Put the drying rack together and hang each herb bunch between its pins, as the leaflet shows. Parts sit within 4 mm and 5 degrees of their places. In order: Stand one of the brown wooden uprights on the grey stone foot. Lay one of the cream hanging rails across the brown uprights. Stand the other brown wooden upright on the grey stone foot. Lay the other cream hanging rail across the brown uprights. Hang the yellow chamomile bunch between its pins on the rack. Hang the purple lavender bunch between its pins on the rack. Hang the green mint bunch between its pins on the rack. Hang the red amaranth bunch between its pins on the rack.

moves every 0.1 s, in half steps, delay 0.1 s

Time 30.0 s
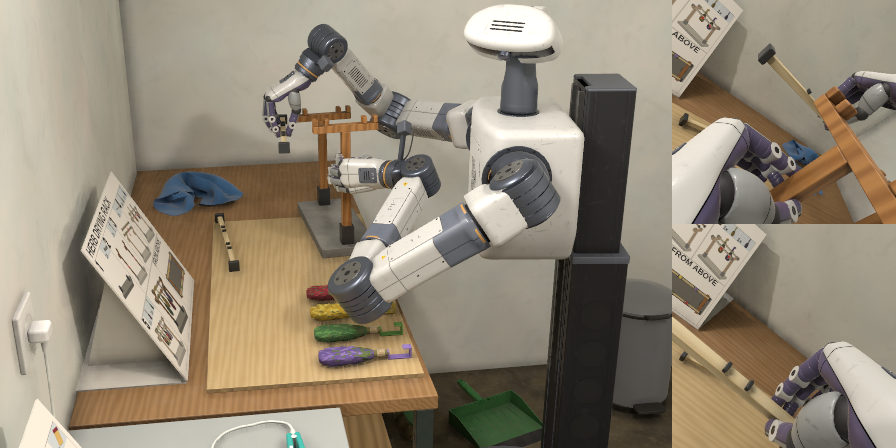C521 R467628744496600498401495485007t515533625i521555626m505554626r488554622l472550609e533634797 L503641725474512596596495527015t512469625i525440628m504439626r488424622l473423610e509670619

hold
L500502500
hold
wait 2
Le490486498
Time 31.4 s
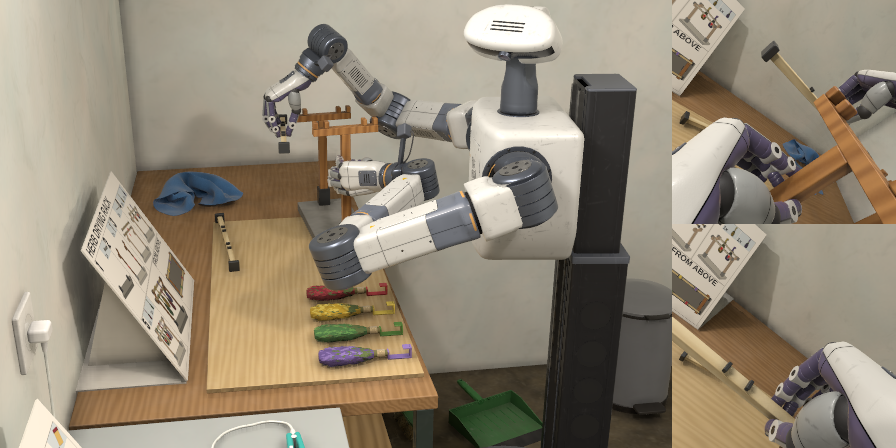C521 R467628744496600498401495485007t515533625i521555626m505554626r488554622l472550609e533634797 L503642725474511596596495527015t512469625i525440628m504439626r488424622l473423610e500652618

L500502500
L500508500e506516499
L500516500e511528499
L501520502e514534497
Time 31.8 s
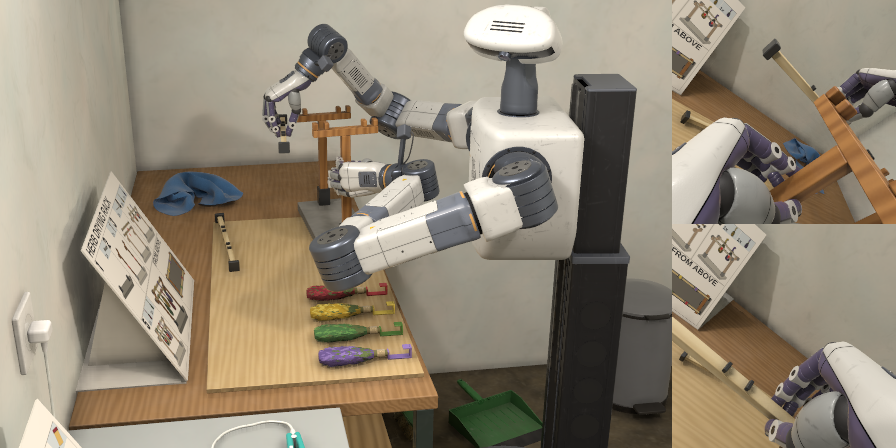C521 R467628743496600498401495485007t515533625i521555626m505554626r488554622l472550609e533634797 L503644725474512596596495527015t512469625i525440628m504439626r488424622l473423610e501655618

L503524501e517536498
L504526503e519536497
L503528501e518538495
L500526500e518534495
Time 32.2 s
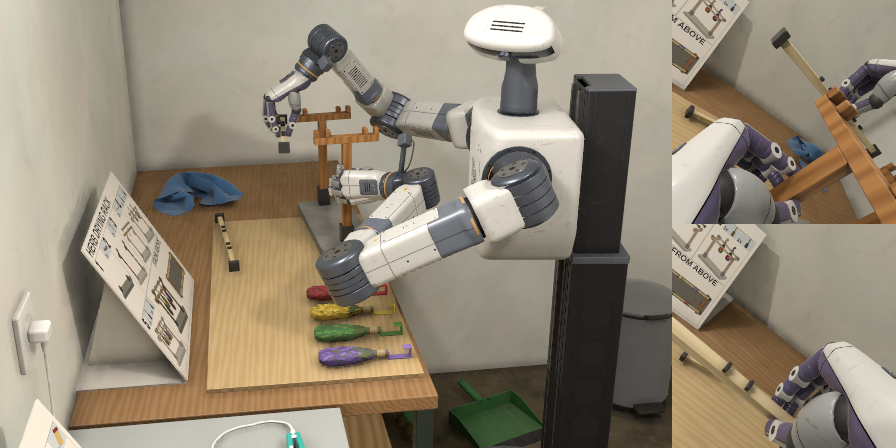C521 R467628743496600498401495485007t515533625i521555626m505554626r488554622l472550609e533634797 L504648725474512596596495527015t512469625i525440628m504439626r488424622l473423610e503660617

L499520498e516532496
L499512498500498500500e516526496
Le511516499
R502498499
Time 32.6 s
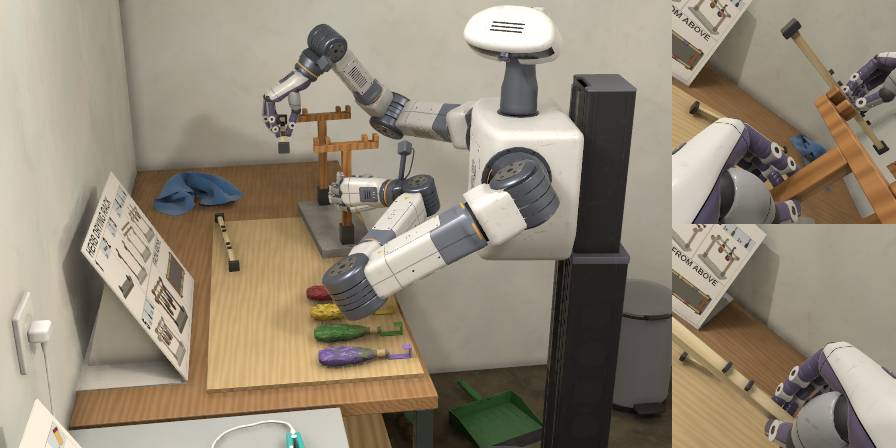C521 R466628743496600498401495485007t515533625i521555626m505554626r488554622l472550609e533634797 L503652725473512596596495528015t512469625i525440628m504439626r488424622l473423610e507667616

hold
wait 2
Lt500497499i499503499m500505498
Lt499500500i500501500m500501500
Lt500502500i500498500m500498500r500498500l500498500
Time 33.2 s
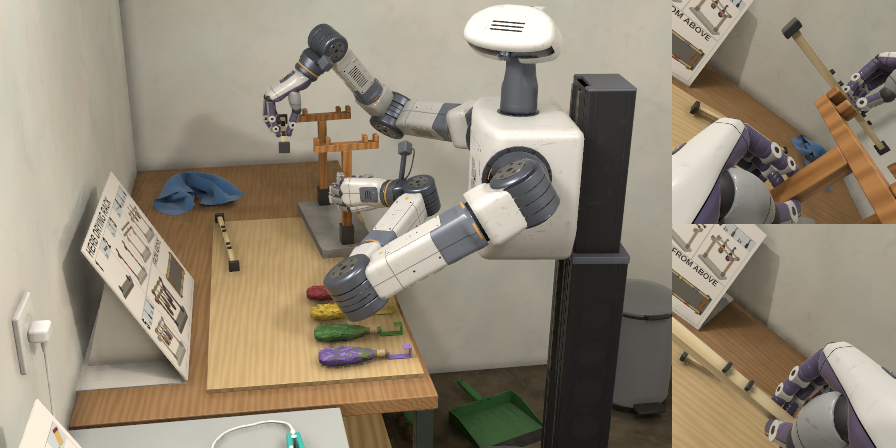C521 R467628743496600498401495485007t515533625i521555626m505554626r488554622l472550609e533634797 L504652725473512596596495528016t511471625i525440628m504439626r488424622l473423610e507667616

Lt500503500i501494500m500495500r500495500l500495500
Lt501508499i501486498m500492499r500489500l500490500
Lt503518498i500475496m500483499r500483500l500485498
Lt503512499i497483497m500487499r500489500l500491498
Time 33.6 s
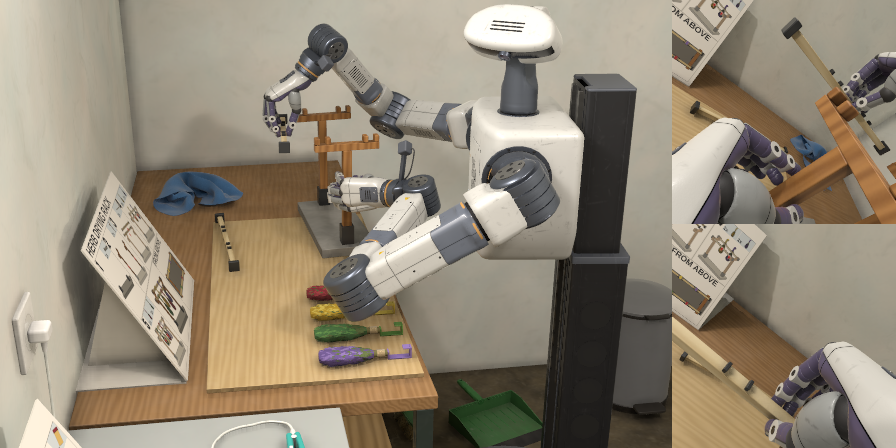C521 R467628743496600498401495485007t515533625i521555626m505554626r488554622l472550609e533634797 L504652725473512596596495528029t512477625i526433628m504433626r488416622l473414610e507667616

Lt502505500i496493498r500497500
Lm500499500r500505500l500502501
Lt501498500i498503500r500508500l500505501
Lr500509500l499505501
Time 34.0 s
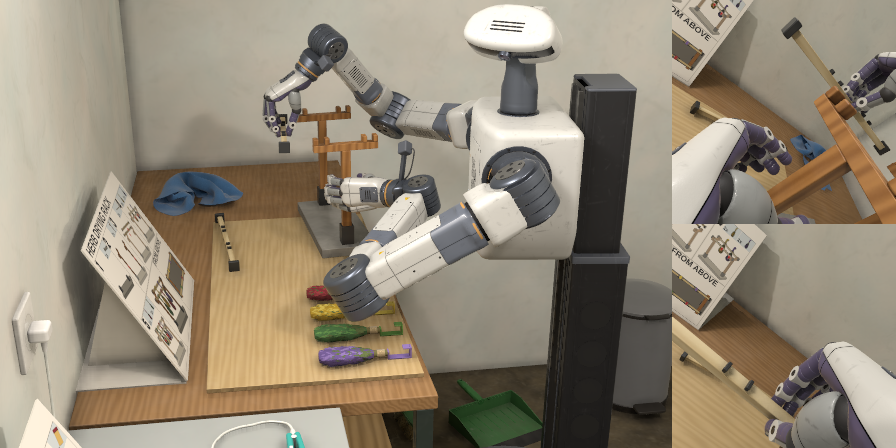C521 R467628743496600498401495485007t515533625i521555626m505554626r488554622l472550609e533634797 L504652725473512596596495528048t514485625i522421625m504422625r488413622l473410609e507667616

L501500497497500499500r500509500l499506500e507512496
L502496490493502499500l500507500e512518492
R500500500 L503488479487502497500e512520489
R502496499 L499480467480504496500e506510481
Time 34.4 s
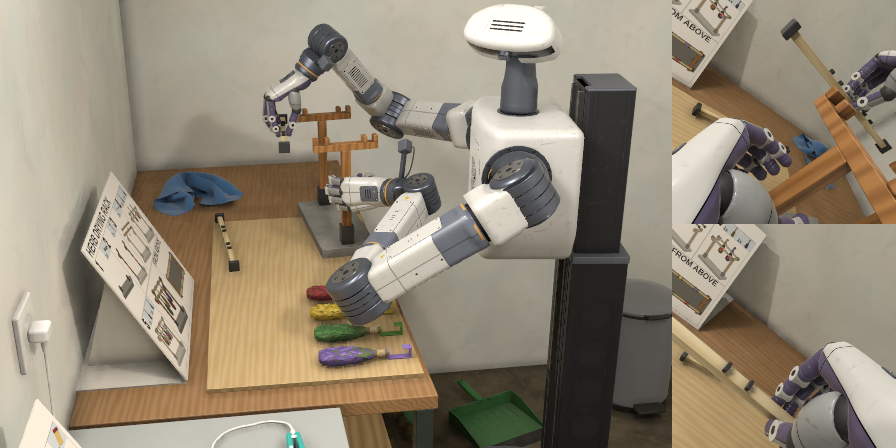C521 R467628743496600498401495485007t515533625i521555626m505554626r488554622l472550609e533634797 L504651724474515595596495527047t515484624i521422625m504422625r488421622l472418609e508669616

R504490500 L492472457471510497500e491482469
R514472497502496499500 L479470454463518503500e472446445
R526448494504490500500t500515496m500493497 L463470458459528507500e463414422
R541424493506486499500e497442504 L449472465455538514500
